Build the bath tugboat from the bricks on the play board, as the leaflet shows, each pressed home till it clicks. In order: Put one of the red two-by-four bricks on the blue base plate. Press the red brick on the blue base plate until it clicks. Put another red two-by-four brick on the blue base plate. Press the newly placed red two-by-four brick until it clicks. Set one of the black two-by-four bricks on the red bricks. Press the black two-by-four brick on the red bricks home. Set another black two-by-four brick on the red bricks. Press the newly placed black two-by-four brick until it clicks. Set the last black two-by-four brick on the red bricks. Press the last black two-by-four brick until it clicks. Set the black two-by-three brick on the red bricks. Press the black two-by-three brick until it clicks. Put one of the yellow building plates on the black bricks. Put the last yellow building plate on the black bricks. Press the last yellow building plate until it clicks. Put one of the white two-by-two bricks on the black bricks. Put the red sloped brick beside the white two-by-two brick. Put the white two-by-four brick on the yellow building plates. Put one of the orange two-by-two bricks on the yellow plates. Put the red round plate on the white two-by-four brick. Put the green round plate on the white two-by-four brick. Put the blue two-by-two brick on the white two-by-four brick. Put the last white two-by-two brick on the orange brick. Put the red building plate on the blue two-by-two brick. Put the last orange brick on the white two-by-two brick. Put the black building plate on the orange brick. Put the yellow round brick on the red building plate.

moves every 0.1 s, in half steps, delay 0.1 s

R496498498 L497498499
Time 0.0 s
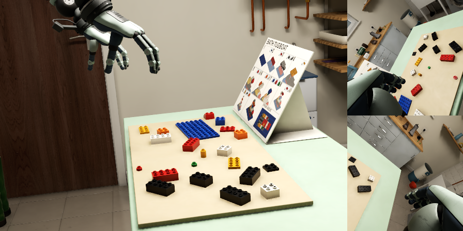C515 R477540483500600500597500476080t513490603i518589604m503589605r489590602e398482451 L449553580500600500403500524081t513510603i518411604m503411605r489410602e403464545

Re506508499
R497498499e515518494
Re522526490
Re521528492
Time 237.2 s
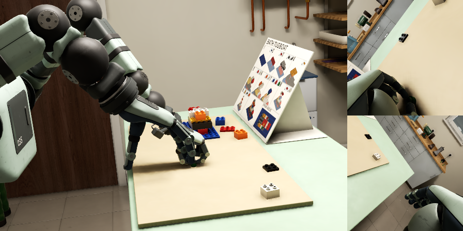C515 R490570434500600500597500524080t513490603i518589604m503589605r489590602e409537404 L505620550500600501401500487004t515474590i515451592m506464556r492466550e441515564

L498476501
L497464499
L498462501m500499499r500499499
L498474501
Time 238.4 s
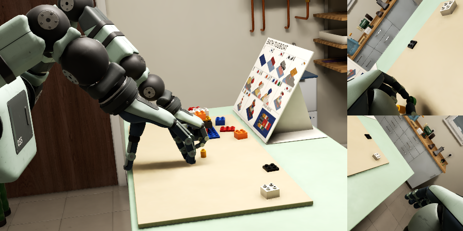C515 R490570434500600500597500524080t513490603i518589604m503589605r489590602e409537404 L505608553500600500400500490005t515474590i515452592m506462552r492465547e435509568

L511476595500526500500e492496595
L514480608500528500500
L515484607500530500500
L516484608500532500500
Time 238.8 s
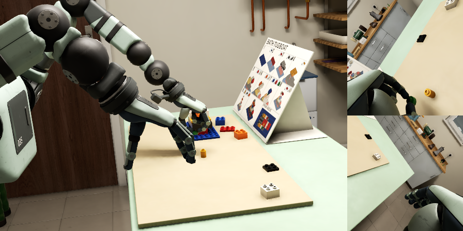C515 R490570434500600500597500524080t513490603i518589604m503589605r489590602e409537404 L508603574500600500400500510005t515474590i515452592m506462552r492465547e432507587

L518484607500532500500
L518484607500532500500
L517484606500530500500
L515484607500530500500
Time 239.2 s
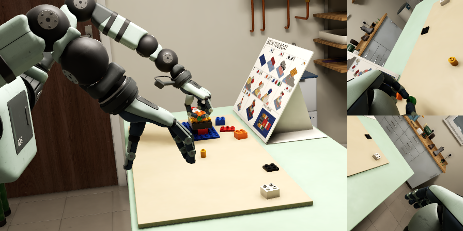C515 R490570434500600500597500524080t513490603i518589604m503589605r489590602e408537404 L513600600500600500406500535005t515474590i515452592m506462552r492464547e430513608

L516482608499530498500
L516484604500530500500
L515492593500526500500
L515500577500522500500
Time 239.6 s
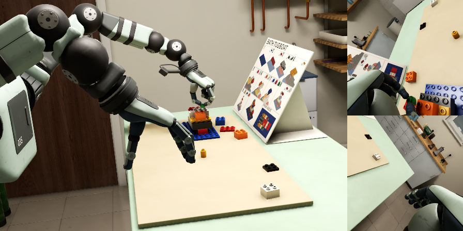C515 R490570434500600500597500524080t513490603i518589604m503589605r489590602e408537404 L516597620500600500415500553005t515474590i515452592m506462552r492464547e431522617

L508510553500514500500
L501518530
L499512510
L498502501501500497500
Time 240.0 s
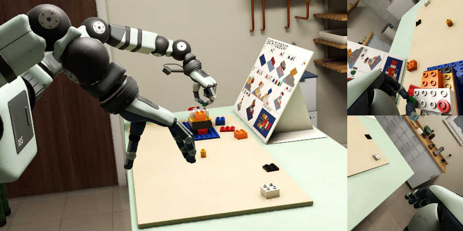C515 R490570434500600500597500524080t513490603i518589604m503589605r489590602e408537404 L518600630499600500420500560005t515474590i515452592m506462552r492464547e435532623

hold
hold
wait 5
L496500498
L496504498
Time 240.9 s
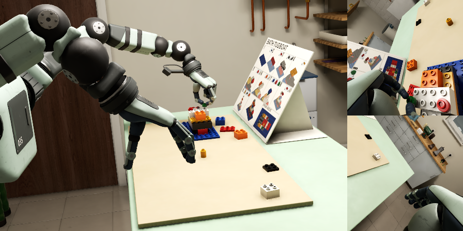C515 R490570434500600500597500524080t513490603i518589604m503589605r489590602e408537404 L518600630500600500420500560005t515474590i515452592m506462552r492464547e435533623

Lt500493498i502507495r500499499
hold
hold
L499502498498500501500
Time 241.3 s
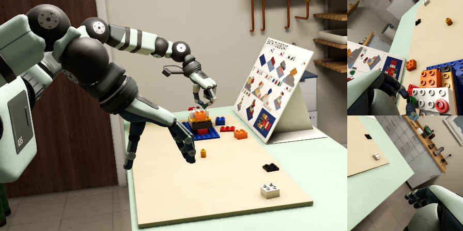C515 R490570434500600500597500524080t513490603i518589604m503589605r489590602e408537404 L518601629500600500420500560005t514475591i516452592m506462552r492464547e435533623

L499506498
hold
Li500506497
hold
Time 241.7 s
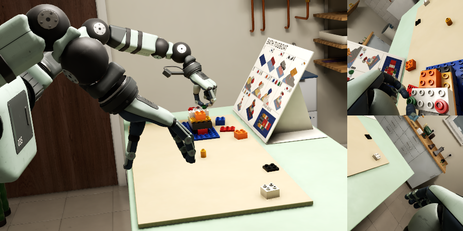C515 R490570434500600500597500524080t513490603i518589604m503589605r489590602e408537404 L518601629500600499420500560005t514475592i517453591m506462552r492464546e435534623

hold
L499502503
L500502504
L500504504
